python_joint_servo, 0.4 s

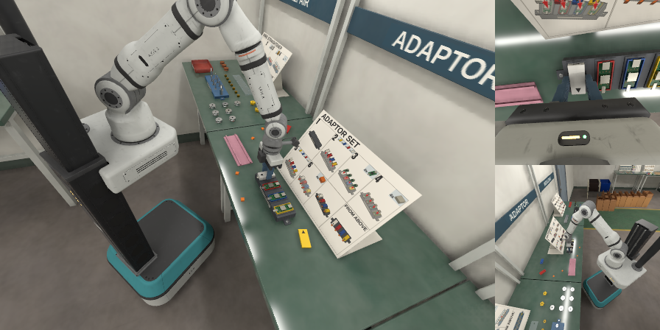R joints 62 44 110 1 26 -28, 297 -441 848, 1 0 -100, -57 -82 0, 31. Torso joints 555. Base. Camera -263 -694 1480, 61 37 -70, 58 -81 7
arm.servo_j([1.080, 0.766, 1.922, 0.012, 0.452, -0.481])
arm.gripper.move(0.031)
torso.move(0.555)
base.move(0.000, 0.000, 0.000)

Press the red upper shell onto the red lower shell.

arm.servo_j([1.080, 0.769, 1.922, 0.012, 0.449, -0.482])
arm.gripper.move(0.044)
